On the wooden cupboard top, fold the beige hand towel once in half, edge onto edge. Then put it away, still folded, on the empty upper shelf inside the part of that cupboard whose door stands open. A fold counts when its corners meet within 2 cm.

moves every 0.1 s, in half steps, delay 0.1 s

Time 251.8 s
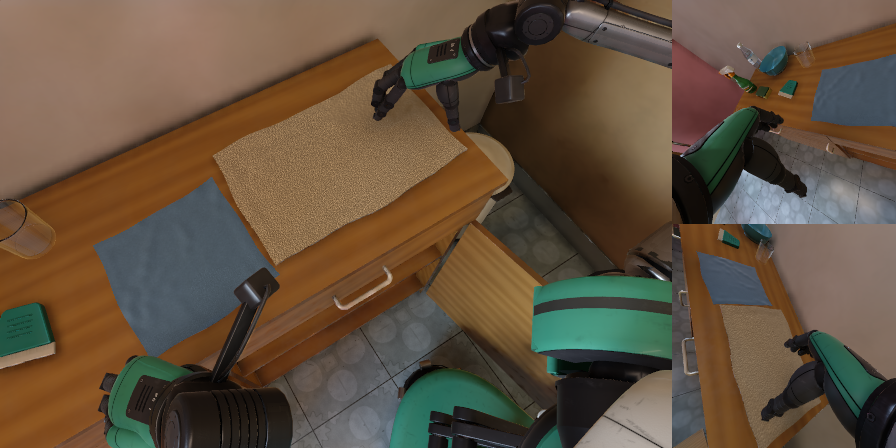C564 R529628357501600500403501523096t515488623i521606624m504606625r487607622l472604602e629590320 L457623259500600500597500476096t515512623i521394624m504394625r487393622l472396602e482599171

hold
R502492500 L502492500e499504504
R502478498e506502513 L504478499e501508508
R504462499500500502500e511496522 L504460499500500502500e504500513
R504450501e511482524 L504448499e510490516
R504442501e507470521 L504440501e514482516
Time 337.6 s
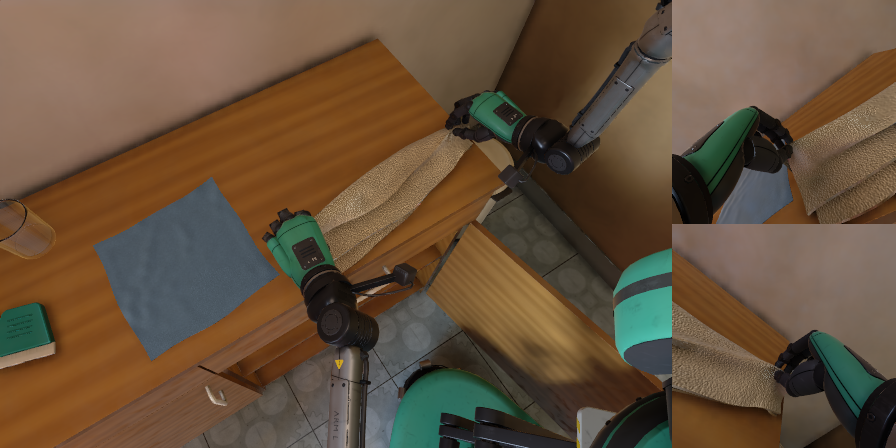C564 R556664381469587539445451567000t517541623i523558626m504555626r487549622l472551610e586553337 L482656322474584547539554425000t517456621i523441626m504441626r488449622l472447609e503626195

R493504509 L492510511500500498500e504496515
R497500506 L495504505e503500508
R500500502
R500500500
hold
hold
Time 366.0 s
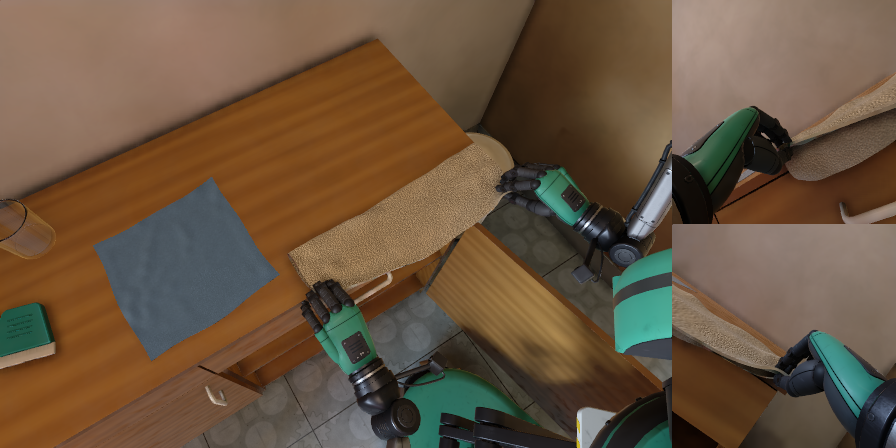C564 R579675353446567551452426546003t515536625i521553626m504555626r487552622l472553610e614583343 L494674302456553573528585455002t516459622i521442625m504442624r488445622l472443610e523654172

Rt500503499m500493499l500497500 Lt503476488i498517494
Ri500498500m500492499r500499500 Lm500508497
Rt501517495i499492497m501495497 Lt503475488r500501500l500501500
Rt502530488i498486494m501493495 Li498518493r500501500
Rt504540481i498481491m501490493 L500500500m501508497l500502500
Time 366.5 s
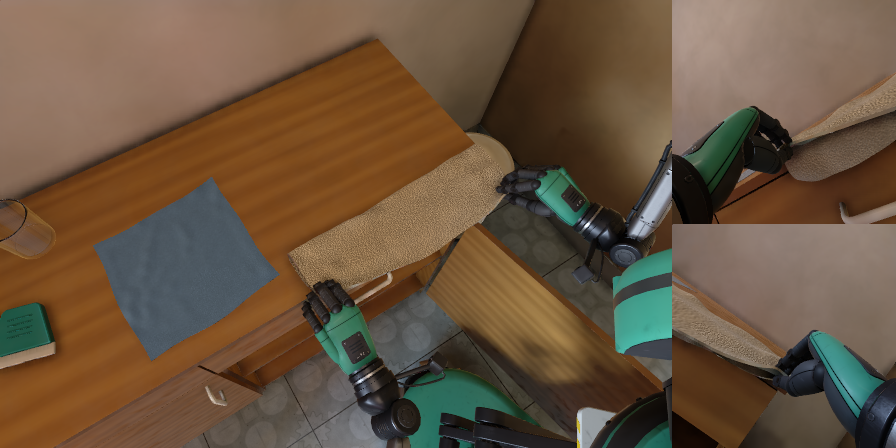C564 R579675353446567551452426546002t515534626i521550626m503551627r488547621l472549610e614584343 L494674302456553573528585455001t516459622i521442625m504443625r488447622l473445610e523654172

Lt503474487r500501500
Rt505538482 Li500519492r500501500
Lm500509496
hold
hold
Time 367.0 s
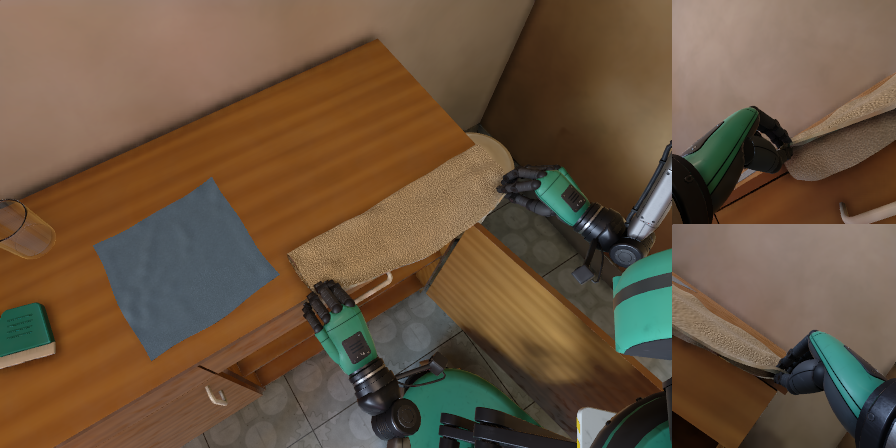C564 R579675353446567551452426546000t515538625i520551626m502553626r488547621l472549609e614584343 L494674302456553573528585455001t516459623i521442625m504443625r488448622l473447610e523654172

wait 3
R498494502 L500494502498500500500
R497484504 L499486504496500499500
R495472505498502498500 L497474506494500497500
R493462507496504497500 L495462507491498495500
R491456509497502495500 L492456511491500495500
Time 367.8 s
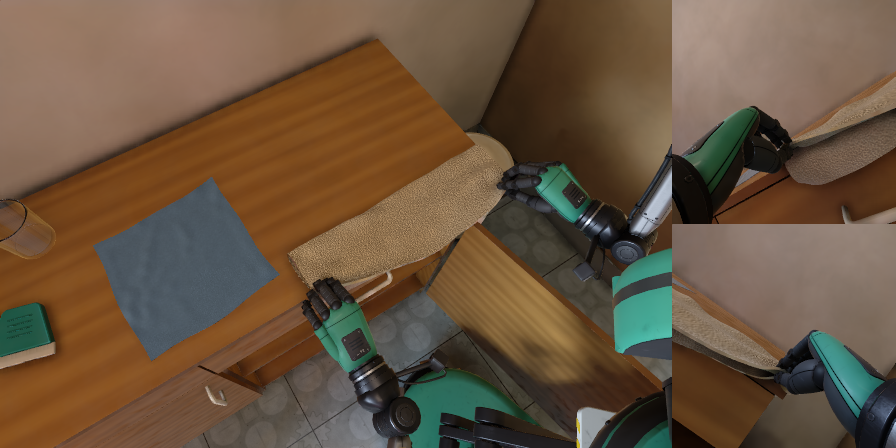C564 R578672353447568551452426547000t515539625i520552626m502552626r488547621l472549609e615579341 L494672303457555572528584453001t516459623i521442625m504443625r488448622l473447610e523654172

R490454513497502495500 L492456513491500495500r500501500
R487456520496502497500 L487458518489500494500e461470517
R485460524496502497500 L487460522489500494500e458464524
R482462528497500495500 L484462526489500494500
R482462530497500495500 L484464526489500494500
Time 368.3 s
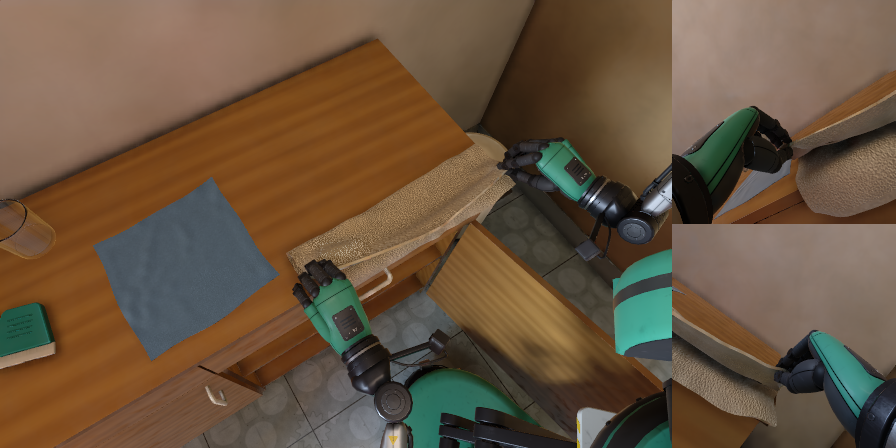C564 R575661358451571550450430551000t516540625i521552626m502551625r488547621l472549609e619564335 L491661307460563566533577446001t516459623i521443625m504444625r488449622l473447610e516648176

R482462530496502497500 L484464526491500493500
R482462530496502497500 L484464528491500493500
R481466532495500495500 L482466530491500495500
R479468533495500495500 L479468531491500495500t503473486
R479470535497502495500 L479470531493500495500e477456537
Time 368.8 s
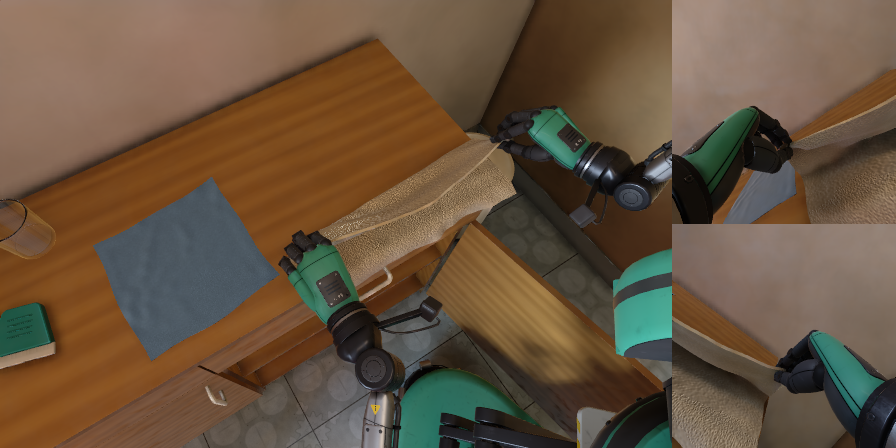C564 R570652366454575547448434554000t516540625i521552626m502551625r488547621l472549609e620551327 L487652314464571560537570439001t516459623i521443625m504444625r488449622l473447610e508638184

R479472535497502495500 L479470533493500495500e474446539
R479472535495502495500 L479470533492500497500e474438539
R479472535495502495500 L479470533492500497500e476432539
R479472533497502495500 L479472531493500495500e483434538
R481474532497500495500 L482474530493500495500e491446535
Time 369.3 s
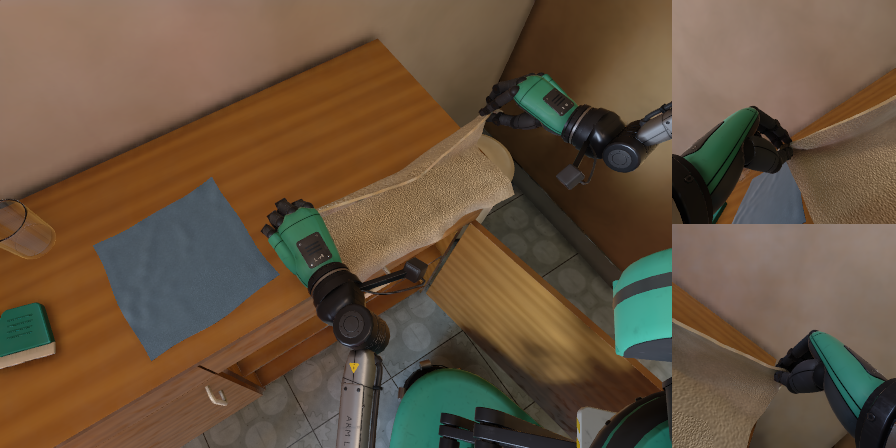C564 R565645375458579544446439558000t516540625i521552626m502551625r488547621l472549609e618544321 L482645323466577555539564434001t516459623i521443625m504444625r488449622l473447610e502624194

R486480524 L485480522494500497500
R492488515498500500500 L490486513
R495494507 L495492505
hold
hold
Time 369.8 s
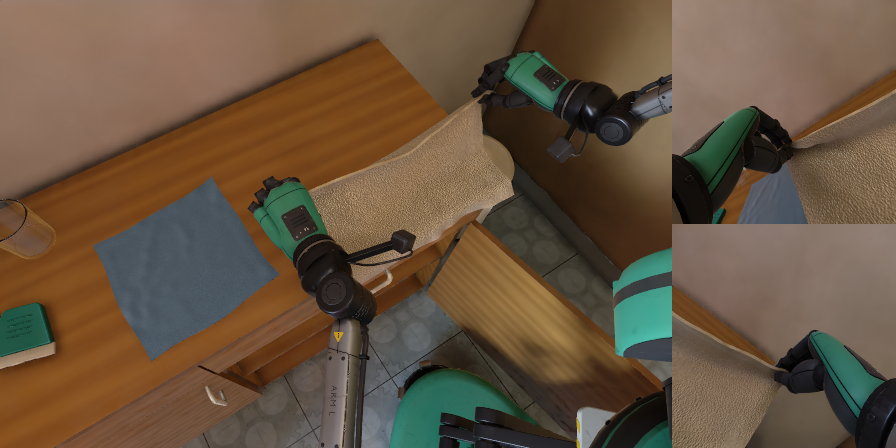C564 R561640381460581543445441559000t516540625i521552626m502551625r488547621l472549609e617541319 L479641328468580552541561432001t516459623i521443625m504444625r488449622l473447610e501616200

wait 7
L500498500
hold
hold
hold
hold
hold
hold
R498496502500502498500 L498496502498500498500
R495494505498502498500 L495490503496500497500
R490492511497504495500 L493482507494500497500
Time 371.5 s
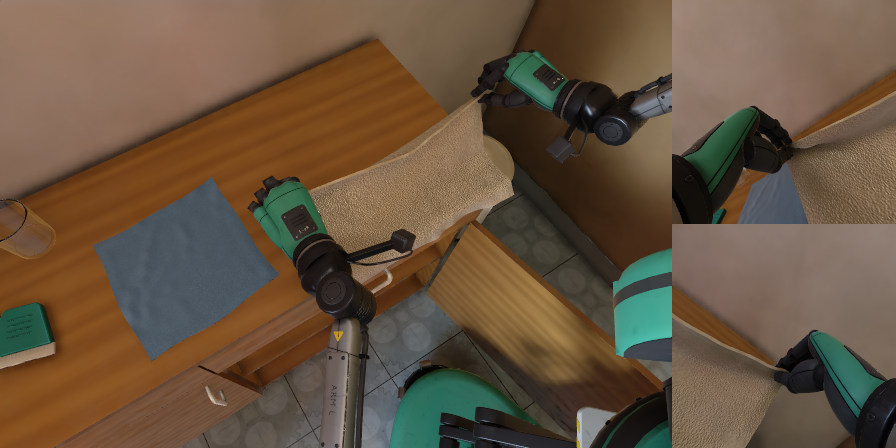C564 R561640381460581543445441559000t516540625i521552626m502551625r488547621l472549609e617541319 L478641328469580551541560431001t516459623i521443625m504444625r488449622l473447610e501615201

R486488516495504495500 L490476511493500495500
R481484520495504495500 L486472512493498495500
R481484520495506495500 L486470512493500495500
R481486520495506495500 L486470512491500495500
R483486518495506495500 L486472510493500495500
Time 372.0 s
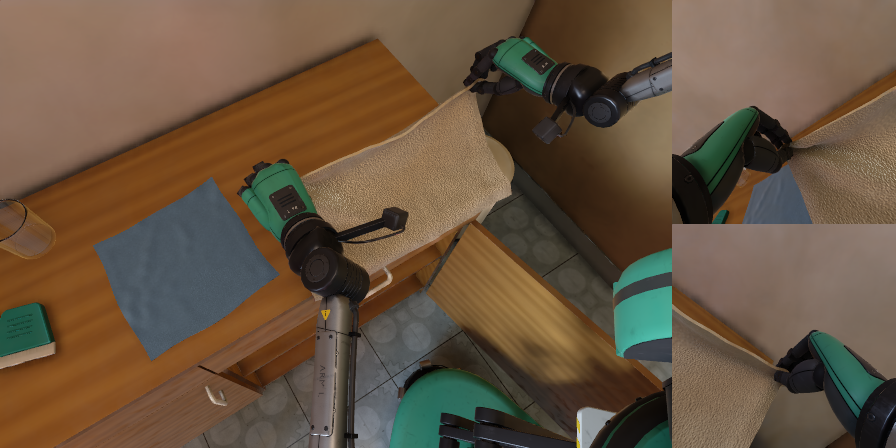C564 R557638385465584541445446564000t516540625i521552626m502551625r488547621l472549609e615539318 L476635331472584546543554428001t516459623i521443625m504444625r488449622l473447610e501608205

R488488512497504495500 L491480507495500495500
R491492507 L495486505496500497500l500501500
R495496503
L500496500
hold
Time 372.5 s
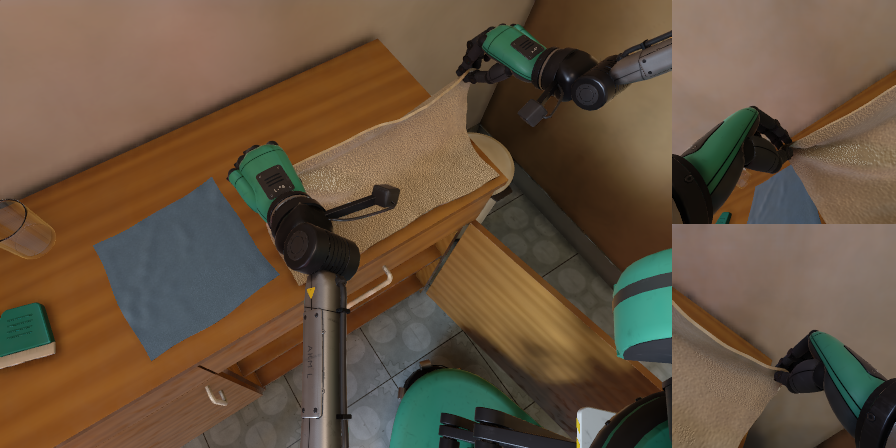C564 R554635388468586539445449567000t516541625i521553626m502551625r488547621l472549609e612537317 L474631332475587542545549426001t516459623i521443625m504444625r488449622l473447610e503603208

hold
hold
hold
hold
hold
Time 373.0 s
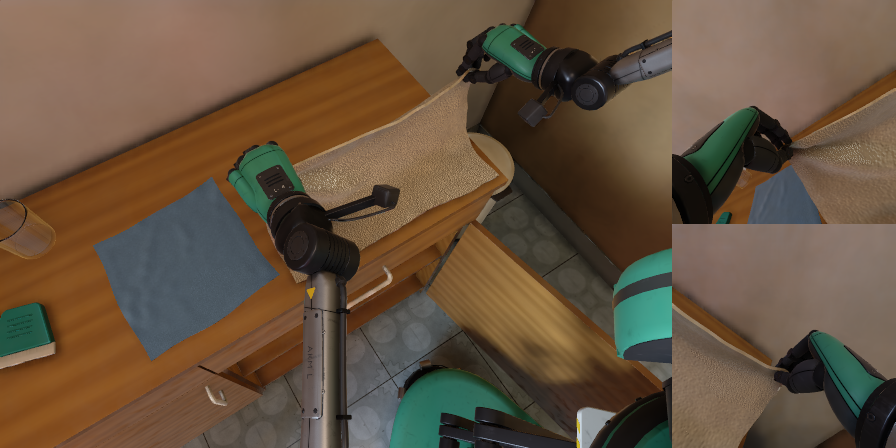C564 R554635388468586540446449567000t516541625i521553626m502551625r488547621l472549609e612537317 L474631332474587542545550426001t516459623i521443625m504444625r488449622l473448610e502603208

hold
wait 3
R500502498 L498504502
R500506498 L495510503502500502500
R500512498 L495520507506500503500e504510503
R500516498 L493528509508500503500
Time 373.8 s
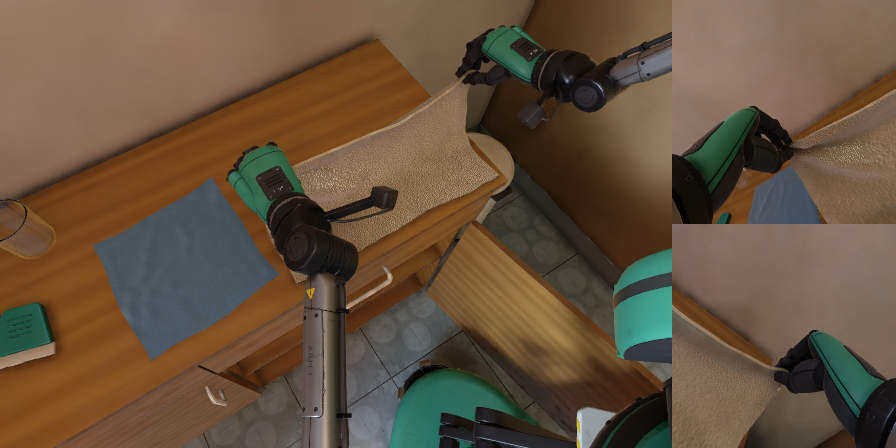C564 R554636388468586539445449567000t516541625i521553626m502551625r488547621l472549609e612537318 L473632333474586543544551426000t516459623i521443625m504444625r488449622l473448610e503604209

R503524496502500502500 L490536511509500505500
R503528492 L490542513509500505500
R506532489502500502500 L493546509505500505500
R506534485 L498544502504500503500
R511534481 L503542492
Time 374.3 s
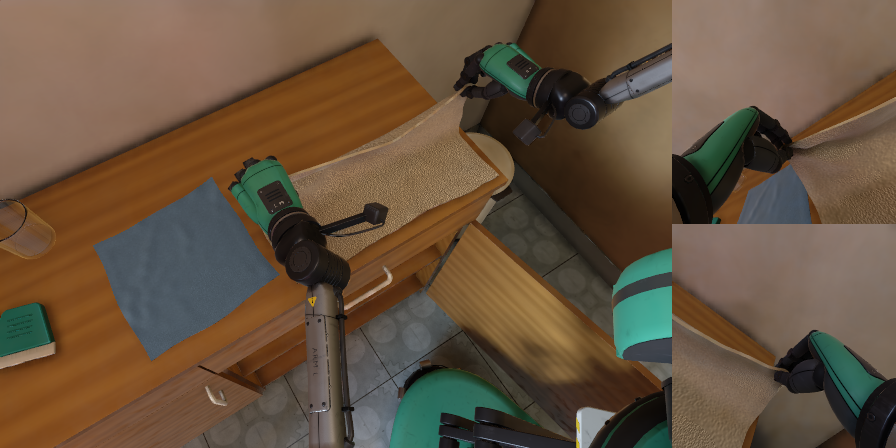C564 R555643386467585540446448566000t516541625i521553626m502551625r488547621l472549609e611541322 L471643336470582549542557430000t516459623i521443625m504444625r488449622l473448610e506610210

R515534476 L508540487500500500500
R516534470 L511536479498500498500
R519532466 L514534474496500497500
R521530467 L518530470496500497500e488514472
R521530467 L519530468496500497500
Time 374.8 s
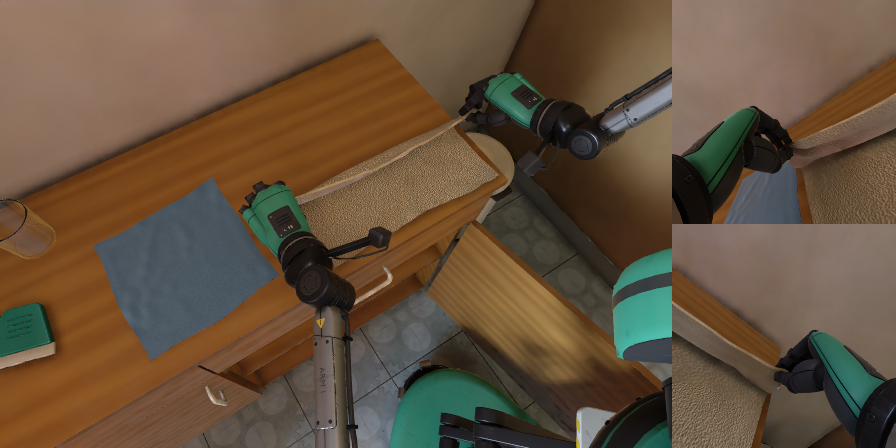C564 R559652379467585541446448566000t516541625i521553626m502550625r488547621l472549609e611546327 L473653331471583548543556429000t516459623i521443625m504444625r488449622l473448610e506618207

R521530467 L518530470496500497500
R519532468498498500500 L518534472494500497500
R518534470496498497500 L518534472494500497500
R518534472496498497500 L516534474494500497500
R516532472498498498500 L515534476
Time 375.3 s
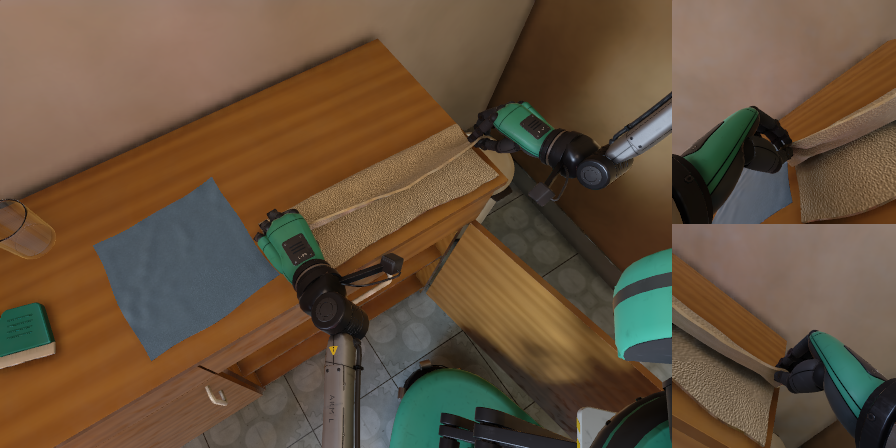C564 R564661371467586539445449566000t516541625i521553626m502550625r488547621l472549609e611551331 L478661323473585545544552427000t516459623i521443625m504444625r488449622l473448610e504622199

R514532476498496498500 L511532477496500497500
R511530481 L510530483
R510528487 L508528487e499508492
R508524489 L507524491e501506494
R505518493 L503518494e503508496
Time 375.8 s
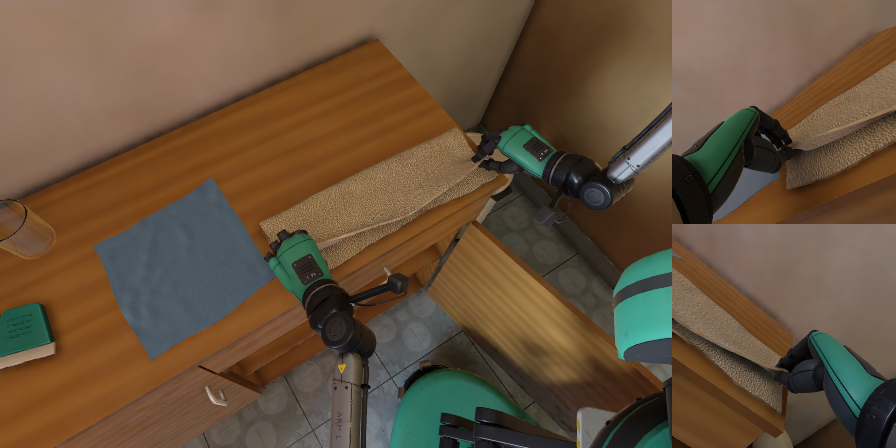C564 R567669365468587538443450566000t516541625i521553626m502550625r488547621l472549609e611558335 L481669319474586543545550426000t516459623i521443625m504444625r488449622l473448610e504627195

R503512494 L503514496
R503510496 L503508496
L500502498
R500500500
hold
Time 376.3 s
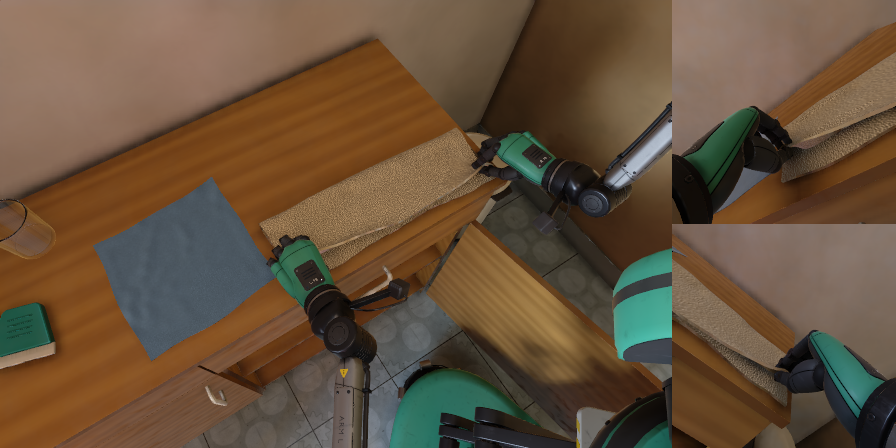C564 R568672364468587538443450566000t516541625i521553626m502550625r488547621l472549609e611561337 L481672318474586543545550426000t516459623i521443625m504444625r488449622l473448610e505628194

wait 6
R500504500 L502504498
R500508498 L502508498
R500510498 L502510498498502500500
R500508498500500502500 L502510498
R500506500
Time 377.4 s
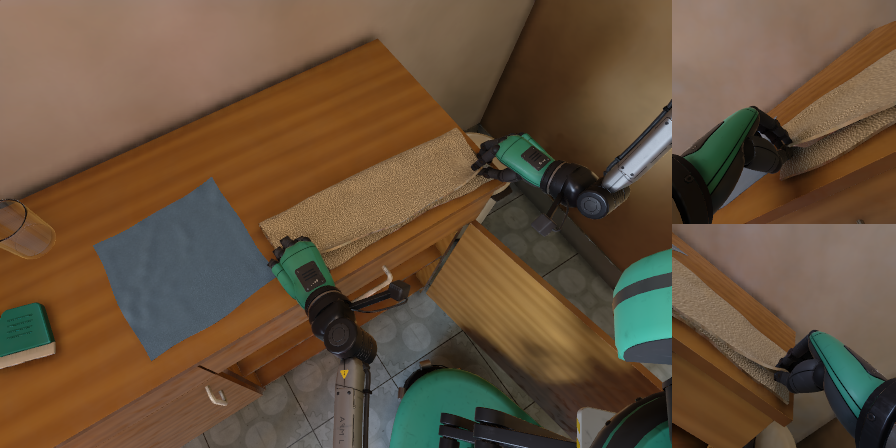C564 R568673364468587538443450566000t516541625i521553626m502550625r488547621l472549609e611562338 L482673318474587543544550426001t516459623i521443625m504444625r488449622l473448610e505629194

hold
Lt503472486
R500500500
hold
Li499519493
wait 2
R500502500 Lt503471486
Lr500501500
Li498519492m501508497
Lm501509496l500501500
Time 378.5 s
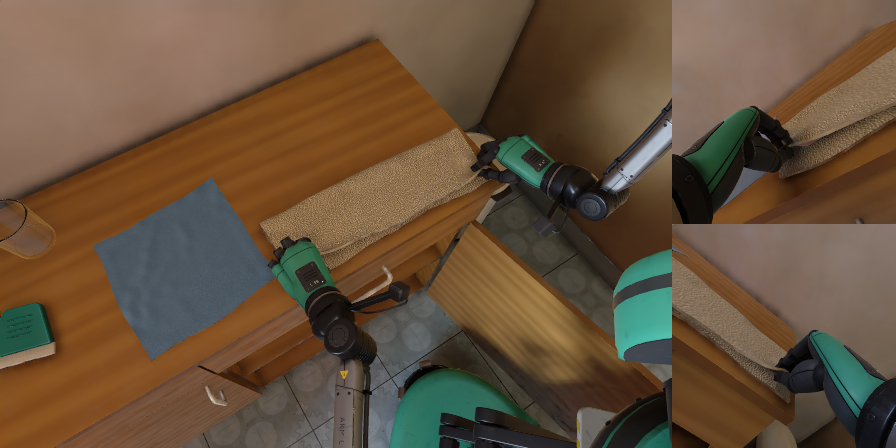C564 R568674364467587538444450566000t516541625i521553626m502550625r488547621l472549609e610563338 L482673317474586543544550426001t516459623i522443626m504444625r488450622l473448610e505629194

Li497520492
Lt502471485
Li492517493
Lr500501500
Li493517492
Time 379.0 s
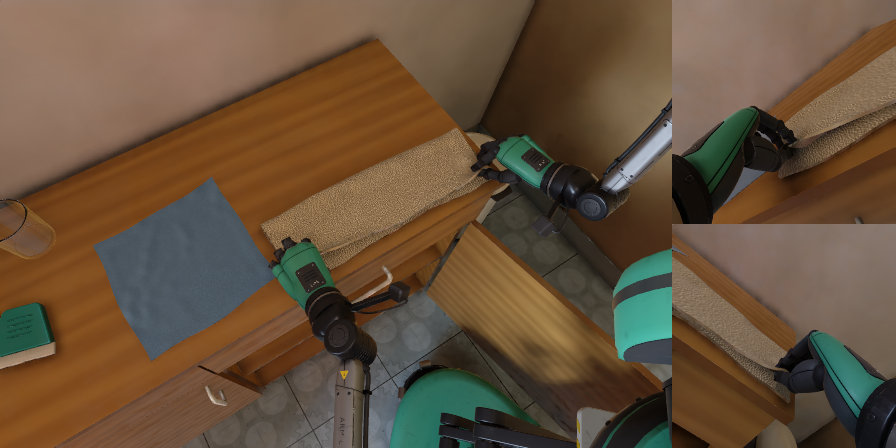C564 R568674364467587538444450566000t516541625i521553626m502550625r488547621l472549609e610563338 L482674317474587543544550425000t516458623i527446626m505443625r488450622l473449610e505629194

Li499520491m500511495
hold
Li493517492
Ll500501500
R500502502
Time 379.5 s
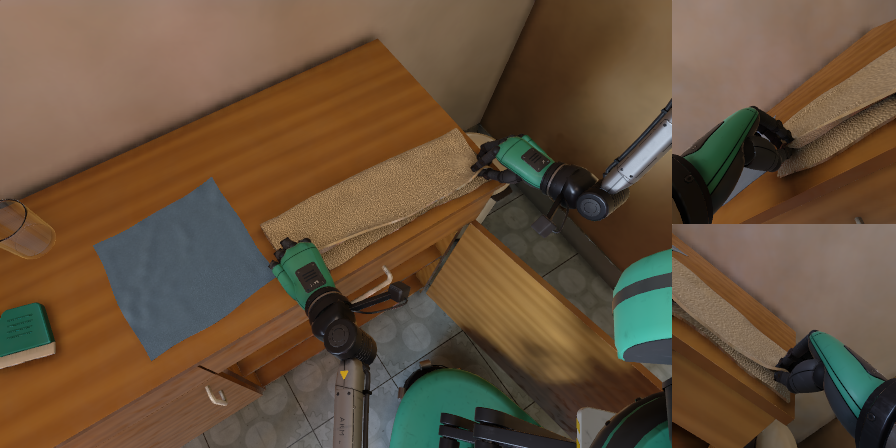C564 R568674364467587538444450566000t516541625i521553626m502550625r488547621l472549609e610563338 L482674317474587543544550425000t514457623i524445626m503443626r488451622l473449610e505629194

L498504500i498519491
hold
R500502500
Li495518492
hold
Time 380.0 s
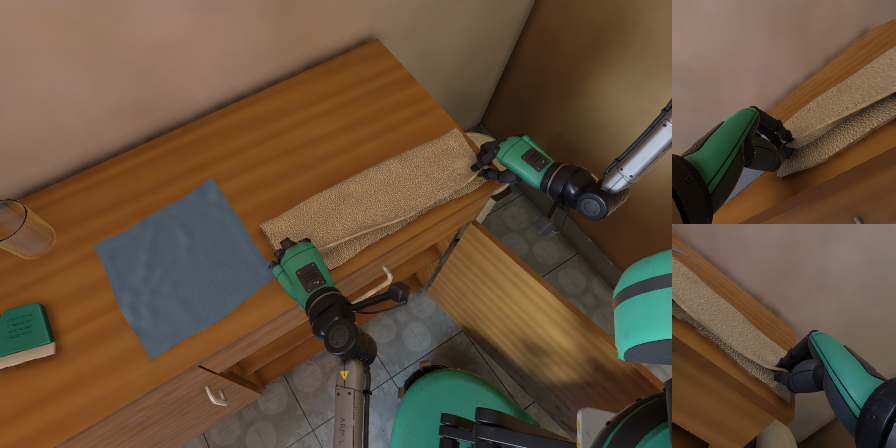C564 R568674364467587538444450566000t516541625i521553626m502550625r488547621l472549609e610563338 L482674317474587543544550425000t514457623i526446625m503443626r488451622l472450610e505629194

Li492516493
Li491514494
Li494516492
Li499519491
hold
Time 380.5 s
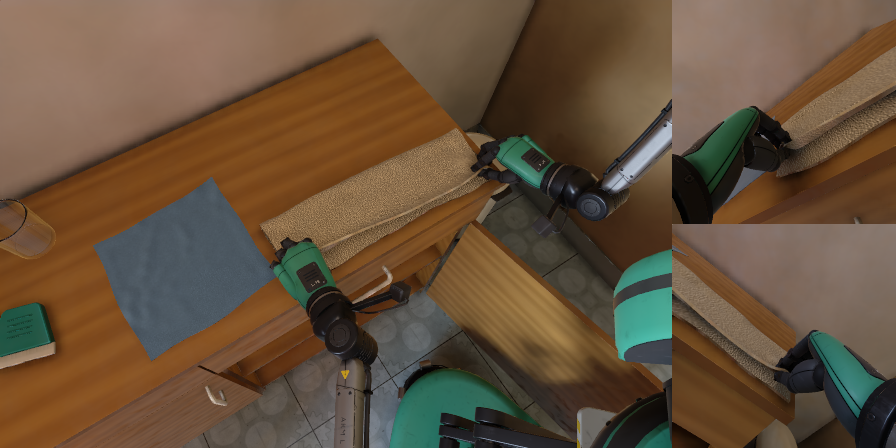C564 R568674364467587538444450566000t516541625i521553626m502550625r488547621l472549609e610564338 L482674317474587543544550425000t512456622i523445626m502443626r488451622l472450610e505629194

Li497518492
Li501519492
hold
hold
hold
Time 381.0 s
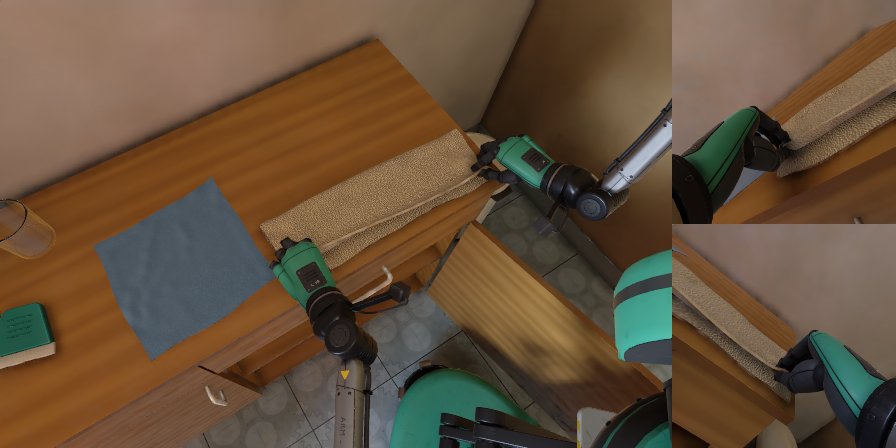C564 R568674364467586538444450566000t516541625i521553626m502550625r488547621l472549609e610564339 L482674318474587543544550425000t511456622i520445626m502442626r488451622l472450610e505629194

hold
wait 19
R500502498 L497504494
R503502496 L499504490
R505502495 L504504486
R507502491 L506504483
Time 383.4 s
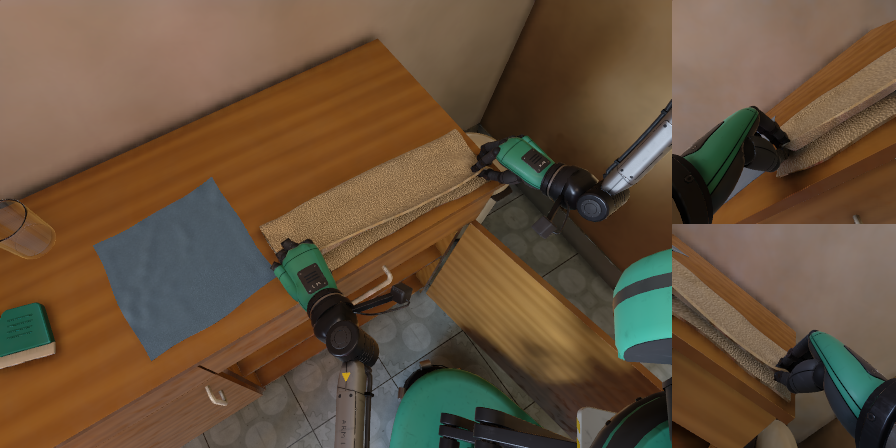C564 R568674364467586538444450565000t516541625i521553626m502551625r488547621l472549609e610564339 L483673317474587543544550425000t510456622i519445626m502442626r488451622l472450610e505629194

R508502489 L509504481
R507502491 L507504481
R507502493 L506504485
R505502495 L504504488
R503502496
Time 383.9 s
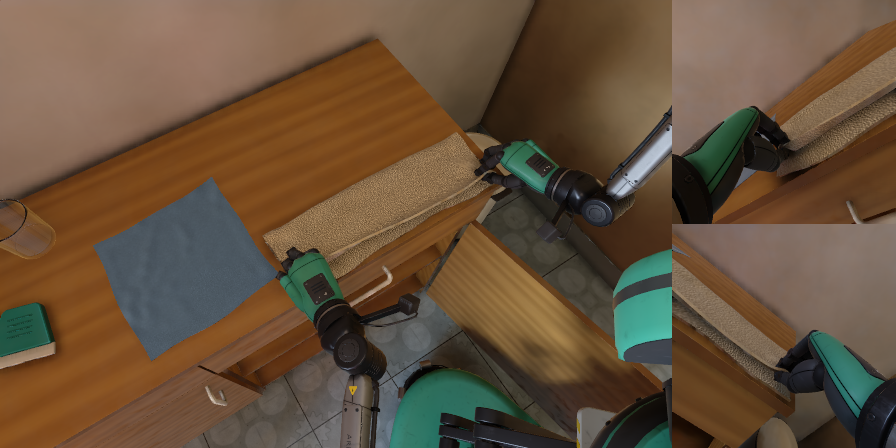C564 R570674361467586538444450565000t516541625i521553626m502551625r488547621l472549609e610564339 L485673313474586543544550426000t510456622i519445626m502442626r488451622l472450610e504631189

L499504496
hold
hold
R502502498 L501504494
R505502495 L503504490
R507502491 L508504485
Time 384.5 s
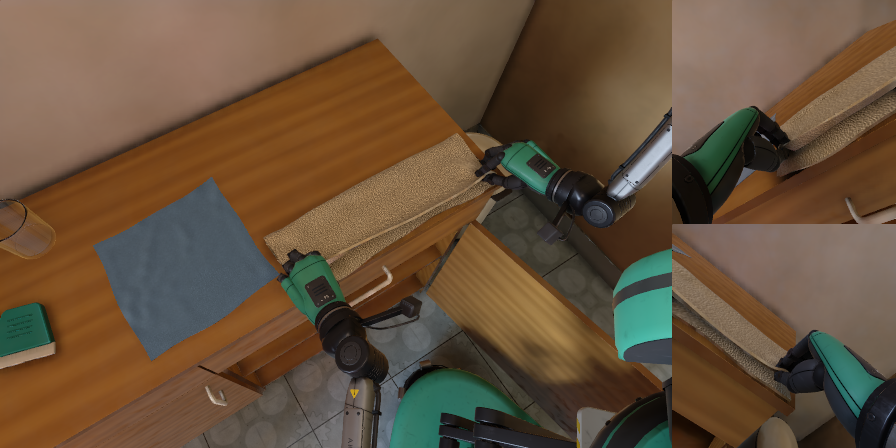C564 R570674361467586538444450565000t516541625i521553626m502551625r488547621l472549609e610564339 L486674312474587543544550425000t510456622i519445626m502442626r488451622l472450610e504631188

R510500489 L510504483
R512500490 L511504481
R511502491 L511504481
R509502493 L510504483
R507502495 L506504487
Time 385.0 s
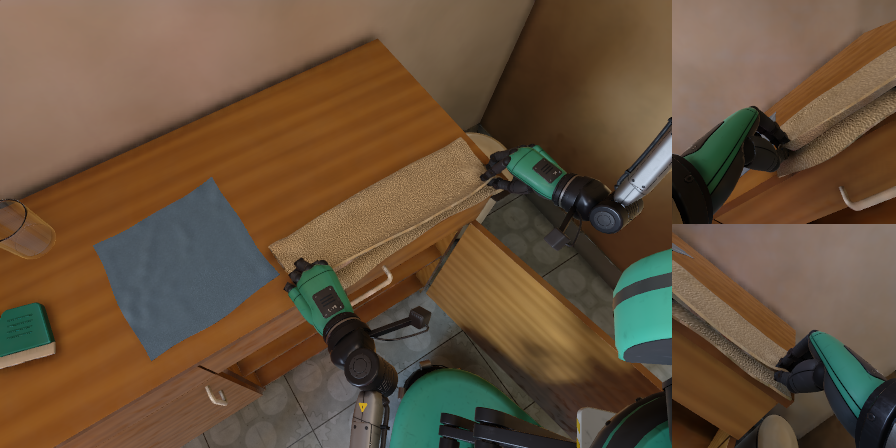C564 R572674359467586538444450566000t516541625i521553626m502550625r488547621l472549609e610564339 L489673308474587543544550426000t510456622i519445626m502442626r488451622l472450610e504632185

L503504492
hold
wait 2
R500498498 L498502498500498500500
R500496498502498500500 L498500498502498500500
R500494498504498503500 L499498496506498503500
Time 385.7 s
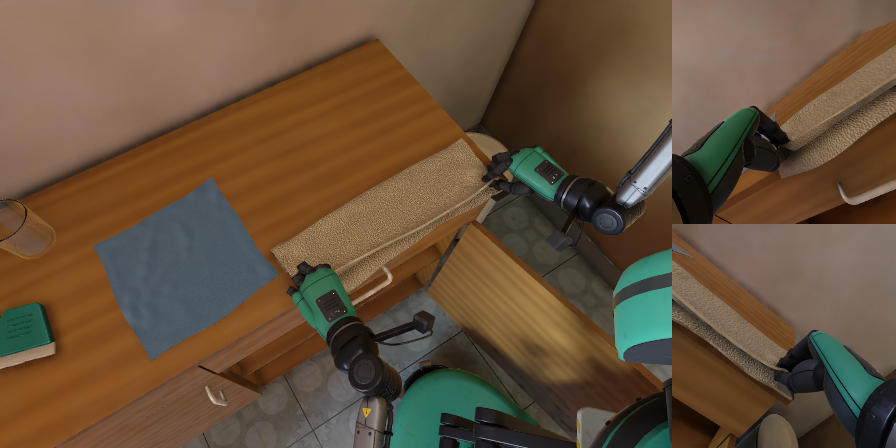C564 R573674358467587537444450566000t516541625i521553626m502550625r488547621l472549609e610564339 L490673307474586543544550426000t510456622i519445626m502442626r488451622l472450610e504633183

R502492498505496505500 L499496494509500505500e506510487
R503494496509496507500 L501498490515500508500
R503496496511496508500 L504500488517500510500
R503500496511498510500 L508504487519498511500
R505502497511498510500 L508504485520498513500
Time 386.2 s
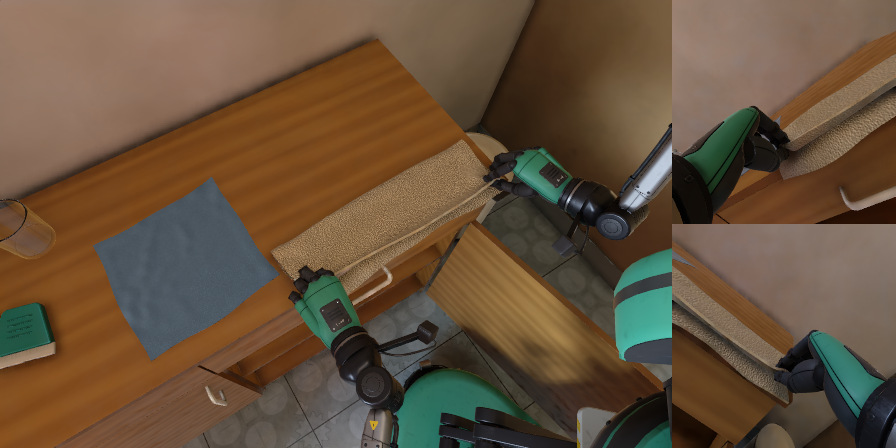C564 R573672357462582542444443560000t516541625i521553626m502550625r488547621l472549609e610567340 L490673305469580551542559431000t510456622i518445626m502442626r488451622l472450610e507638179

R505502495511496510500 L508504483522500513500
R505502495511496510500 L508504485522500513500e532534474
R505502495511498510500 L508504485520500513500
R503502496509498509500 L508504487519500511500
R503502496507498507500 L505504491513500508500
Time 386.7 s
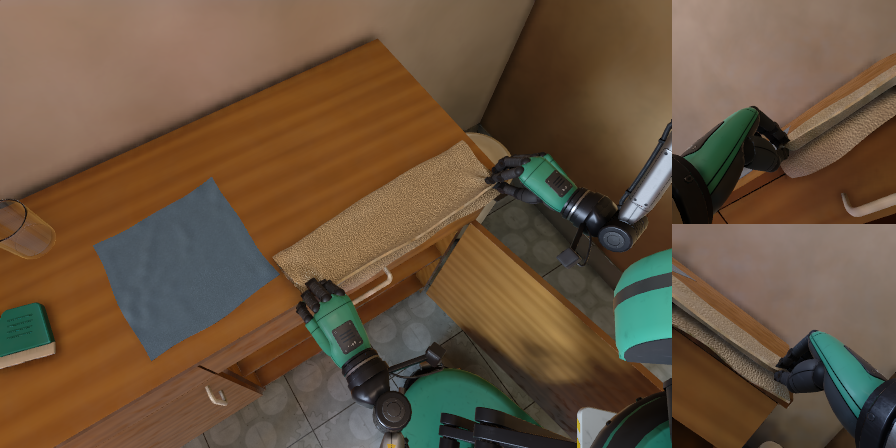C564 R573673356454574548448433553000t516541625i521553626m502550625r488547621l472549609e610574342 L492673302461566564534575444000t509456622i518445626m502441626r488451622l472450610e515647173

L503504494509500505500
R502500498502500502500
L500500498
hold
R500500500
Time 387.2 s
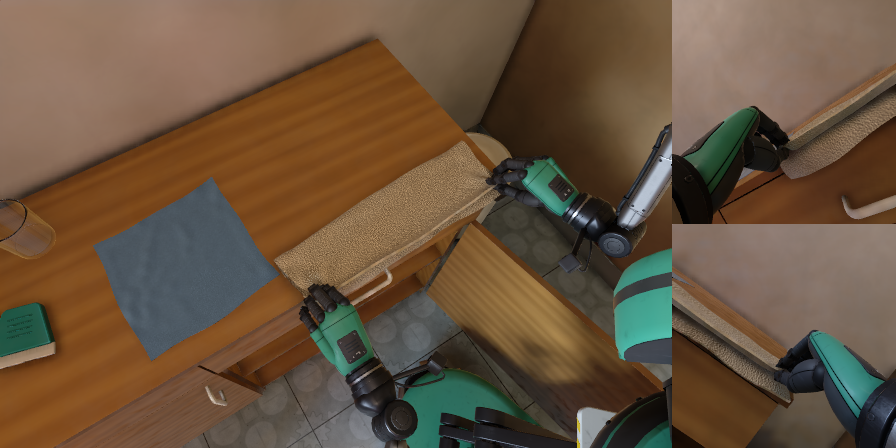C564 R574673356450571550450429550000t516541625i521553626m502550625r488547621l472549609e610578343 L493674301458559569531580450000t509456622i518445626m502441626r488451622l472450610e518650171

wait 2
Rt503533483m502492496 Lt509474487
R500498500t502523490i499487495m502498498r499505501l499505500 L500500500500502502500t508484493i502512495m502508496r499495501l499495500
R500496500t500502497i500502499m501508500r500510500l498514501 L500498500t506502500i502498499m502498498r499486501l499491500
R500496502500498500500t499487500i500513499m501511500r499522502l499521501 Lt505516502i502488500m502492499r500484500l500484500
R500496502t499484500i500514499m501516501r500515500l501515500 Lt505519503i500488500m501492499r501490499l501486500
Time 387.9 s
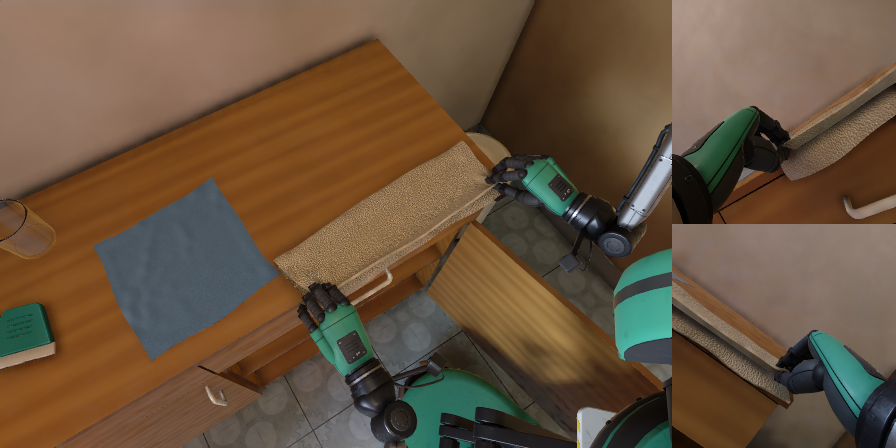C564 R574672356450571550450430550000t516541624i521556627m503554624r487554622l471558610e610577343 L493674301458559569530581449002t511458622i521443626m503439626r487442622l472443610e517650171

R500494502t499484501i500513499m501515501r500510499l502507499 L500498502t503517502i500489500m501493500r501493499
R498494500t500494500i500508499m501512501l501502499 Lt501506501i500496500m500498500l500496499
R498496500t500498500i500504499m501507500 Lt500501500i500500499
R500496498i500501499m500502500 L500498498t499498500i500502500l500499500
R503496496i500497500m500496500 L503498496i500501500
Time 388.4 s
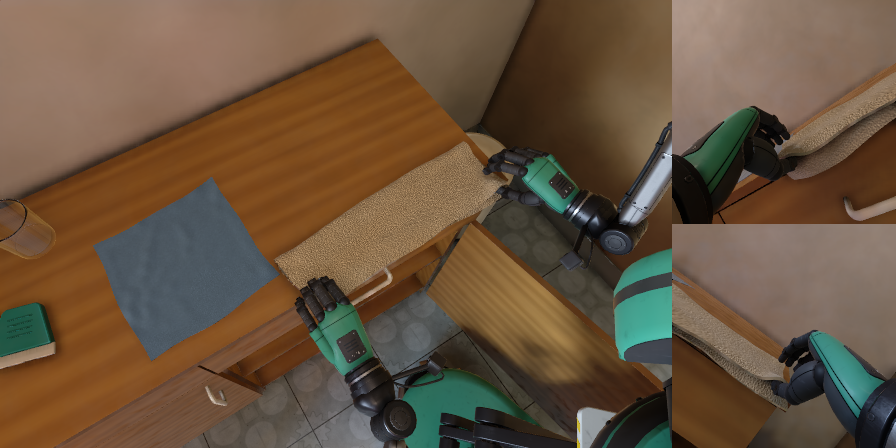C564 R573671356450571550449430550031t515526624i521571625m505573625r487568621l472569609e610576343 L493673301458559569530581449028t516475625i521432625m504432625r488433621l472431609e517650171

R508496489t500501500i500496501m499495500 L505498491
R512498484 L508498485498500500500
R513500480500498500500 L511498481496500497500
R514500476498498498500t500497500i500502500m500502500r500503500l501503500 L511498481496500497500t500503500i500498500m500498500r500497500l500497500
R514494476496496497500t500497500 L511492481494500497500i500497500
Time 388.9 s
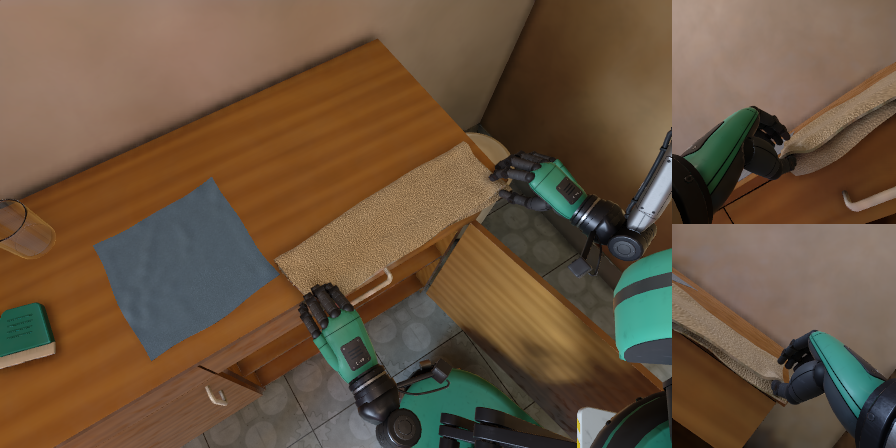C564 R576671352450571549449430549027t515526624i521568626m504568625r487568621l472570609e610576343 L495673298459561568531580448026t515474625i521433625m504432625r488432621l473430609e517650168

R515488478496494497500l500503500 L509484481491500495500i500498500l500498500
R515480480497492495500t500497500i500503500m500503500r500503500l500503500 L507472481485500490500t500503500i500497500m500497500r500497500l500497500
R513472482495490493500 L506468483482500487500m500497500
R508474487495490493500 L506470487483500490500
R505482493495492495500 L504478488487500494500
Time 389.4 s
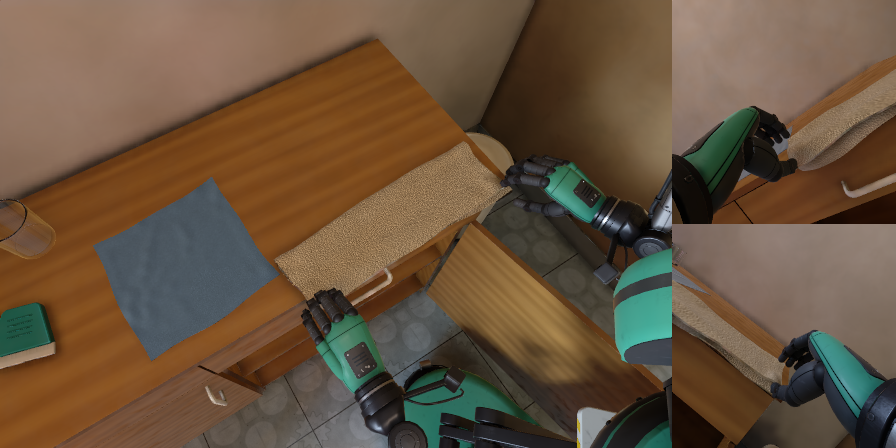C564 R579666347450575543443434549035t515522624i521572625m504572625r487573621l473574609e609571342 L497668293464571561537571439035t515478625i521428625m504428625r488428621l472426609e513646164

R503490496 L503488494492500497500
R500496498500498500500
hold
R500500500
hold
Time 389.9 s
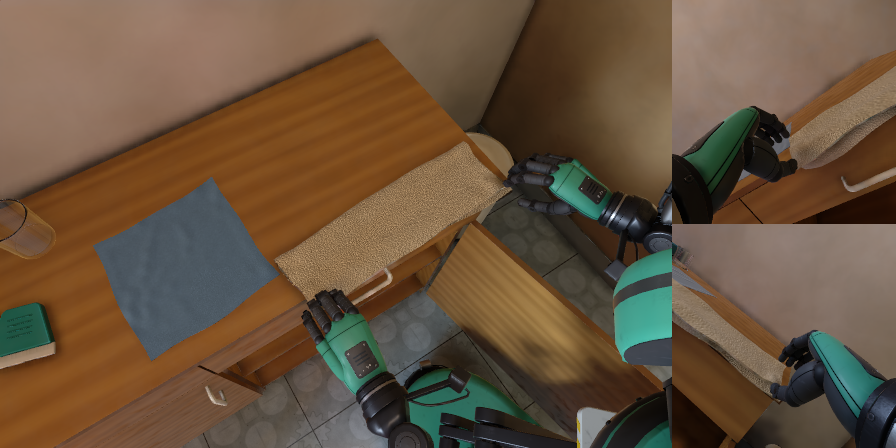C564 R580665346450577541440436548036t515521624i521572625m504572625r487573621l473575609e609567341 L497666292465574557538567436035t515478625i521428625m504428625r488427621l472425609e510643163

R500498502
R495496509497502495500 L495496507494500497500
R487494518491504491500 L488494516489502492500
R477490531484508484500 L477488531480502487500
R468488542479510477500 L470484540472504484500e451434560
R461486549474512472500 L467480548468504481500e450420572
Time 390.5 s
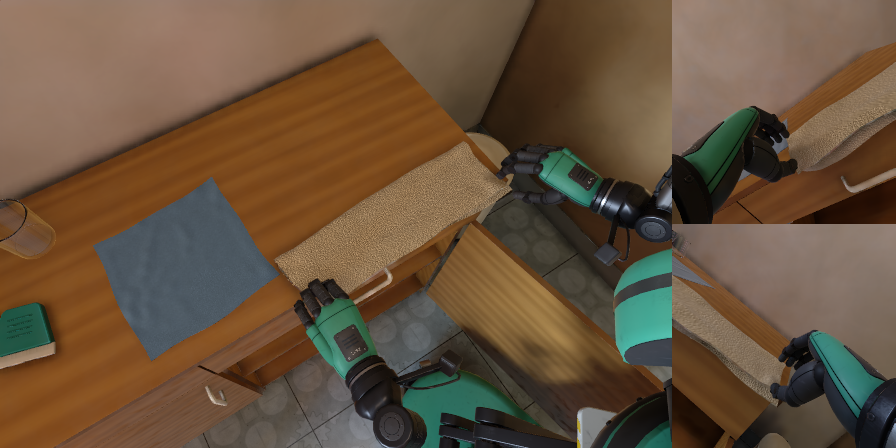C564 R577664351458584536437445555036t515521624i521572625m504572625r487573621l473575609e608559338 L494664296471582549541557429035t515478625i521428625m504428625r488427621l472425609e505638168

R460488553472512470500 L465484550466504481500
R460492553472512472500 L467490548466502481500
R463496551472512472500 L469494546466502481500
R467500550472512472500 L474500545468502481500
R469502546473512474500 L476500541472502484500
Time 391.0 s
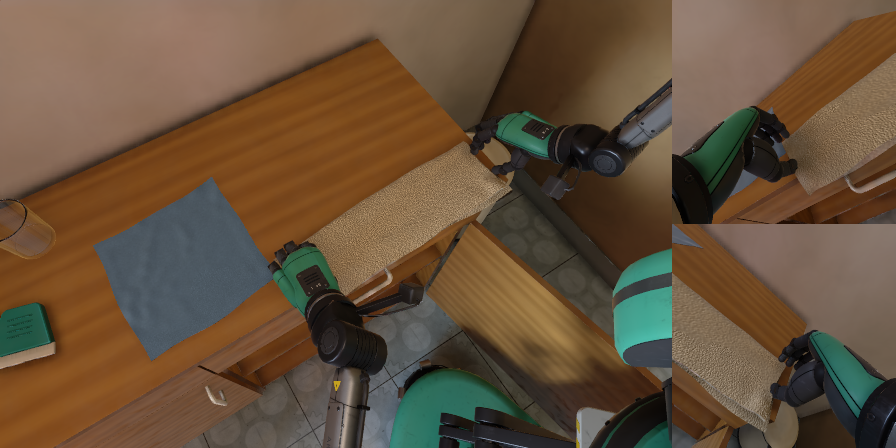C564 R567663364485598516435478573036t515521624i521572625m504572625r487573621l473575609e600541326 L486663308487597523546526415035t515478625i521428625m504428625r488427621l472425609e497619188

R475502535480508481500 L482500530480500487500
R483500522488506488500 L487500518487500492500
L495500509
R500498502 L500498502
R502500500500500500500 L500498498500500500500
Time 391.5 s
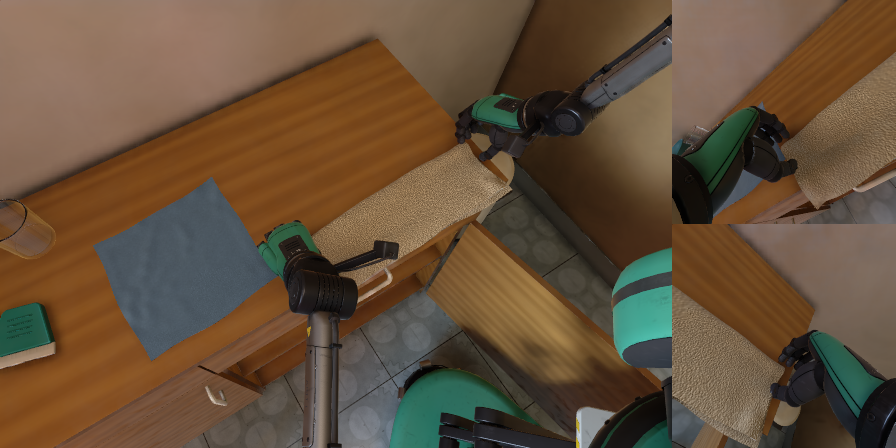C564 R563663370498600503438496578036t515521624i521572625m504572625r487573621l473575609e594538324 L483663313495599509547510412035t515478625i521428625m504428625r488427621l472425609e501612202

R500500500
hold
R500500500 L500502500
R500508502 L498510502
R497518504498502500500 L495518505498500498500e506498513
